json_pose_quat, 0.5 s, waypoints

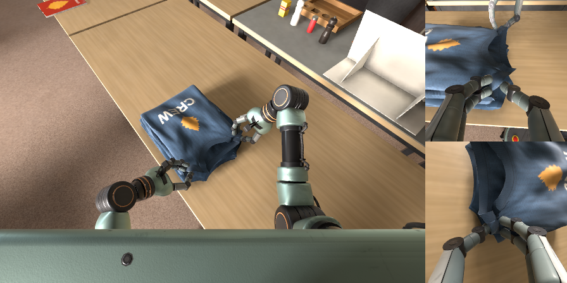R 497 -97 871, 8 46 -88, 72 58 37, 13, tips 0 -16 146, 12 14 147, -12 14 147. L 355 84 874, 52 -59 -61, -77 -63 -6, 12, tips 0 15 145, 12 -14 146, -12 -14 146. Base. Head 0 60. Camera 118 0 1481, 50 0 -87, 0 -100 0
{"right": {"position": [0.497, -0.097, 0.871], "rotation": [0.057, -0.391, -0.888, -0.236], "gripper": 0.013, "thumb": [0.000, -0.016, 0.146], "index": [0.012, 0.014, 0.147], "middle": [-0.012, 0.014, 0.147]}, "left": {"position": [0.355, 0.084, 0.874], "rotation": [0.165, 0.806, -0.397, 0.407], "gripper": 0.012, "thumb": [0.000, 0.015, 0.145], "index": [0.012, -0.014, 0.146], "middle": [-0.012, -0.014, 0.146]}, "base": [0.000, 0.000, 0.000], "head": [0.000, 1.050]}

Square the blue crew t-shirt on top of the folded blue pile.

{"right": {"position": [0.492, -0.101, 0.872], "rotation": [0.051, -0.394, -0.887, -0.234], "gripper": 0.026, "thumb": [0.000, -0.022, 0.146], "index": [0.012, 0.021, 0.147], "middle": [-0.012, 0.021, 0.147]}, "left": {"position": [0.349, 0.079, 0.875], "rotation": [0.171, 0.800, -0.396, 0.418], "gripper": 0.028, "thumb": [0.000, 0.024, 0.145], "index": [0.012, -0.022, 0.146], "middle": [-0.012, -0.022, 0.146]}, "head": [0.000, 1.049]}
